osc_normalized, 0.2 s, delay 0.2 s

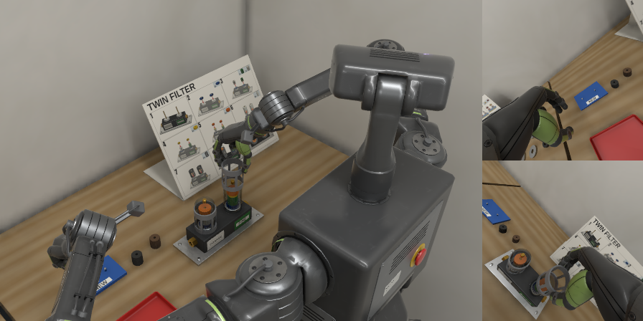R 461 -134 1025, 0 0 -100, 97 23 0, 50, tips 16 13 124, 24 78 126, 6 77 125, -10 42 56, -22 42 51. L 443 316 1024, 0 0 -100, -100 1 0, 35, tips 15 -22 124, 24 -72 125, 7 -72 126, -10 -40 66, -21 -39 60. Base. Camera -261 610 1862, 53 -57 -62, -73 -69 1

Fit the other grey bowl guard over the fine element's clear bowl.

[0.000, 0.003, -0.017, 0.001, 0.001, -0.180, 0.28, 0.000, 0.000, 0.000, 0.000, 0.000, 0.000, 0.000, 0.000, 0.000, 0.000, 0.000, 0.000, 0.000, 0.000, 0.000, 0.000, 0.000, 0.000, 0.000, 0.000, 0.000, 0.26, 0.000, 0.000, 0.000, 0.000, 0.000, 0.000, 0.000, 0.000, 0.000, 0.000, 0.000, 0.000, 0.000, 0.000, 0.000, 0.000, 0.000, 0.000]
